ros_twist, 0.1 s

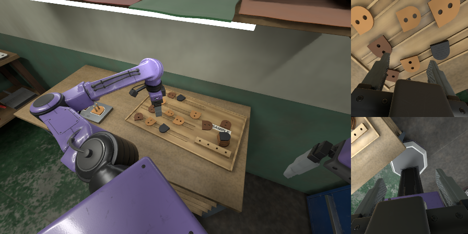R 326 -66 328, 0 0 -100, 0 -100 0, 94. L 330 474 92, -1 0 -100, -38 -93 0, 71. Base. Head 50 51. Camera 99 59 598, 41 48 -78, 77 -64 0

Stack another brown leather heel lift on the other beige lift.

right_twist: {linear: {x: 0.000, y: 0.000, z: 0.000}, angular: {x: 0.00, y: 0.00, z: 0.00}}
right_gripper: {position: 0.094}
left_twist: {linear: {x: 0.190, y: -0.231, z: -0.001}, angular: {x: 0.00, y: 0.01, z: -0.61}}
left_gripper: {position: 0.071}
cmd_vel: {linear: {x: 0.000, y: 0.000}, angular: {z: 0.00}}
head: {pan: 0.00, tilt: 0.00}
